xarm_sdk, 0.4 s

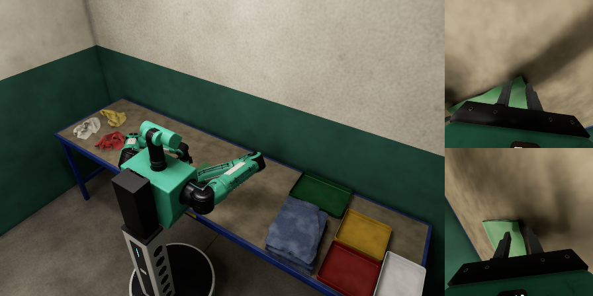R 385 -50 43, 56 -14 -82, -80 19 -57, 36. L 430 161 58, 17 -4 -99, 69 72 9, 30. Base. Camera -679 -877 1470, 64 44 -63, 57 -82 0
right.set_servo_cartesian([384.9, -50.1, 43.5, -145.0, -0.1, -103.7])
right.set_gripper_position(278)
left.set_servo_cartesian([430.2, 161.0, 58.5, 174.8, 8.3, 135.5])
left.set_gripper_position(235)
base.move(0.0, 0.0, 0.0)

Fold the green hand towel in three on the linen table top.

right.set_servo_cartesian([387.7, -50.8, 38.3, -145.1, -0.1, -103.7])
left.set_servo_cartesian([433.5, 161.1, 54.1, 179.1, 4.9, 151.4])
left.set_gripper_position(258)
base.move(-0.1, 0.0, 0.0)
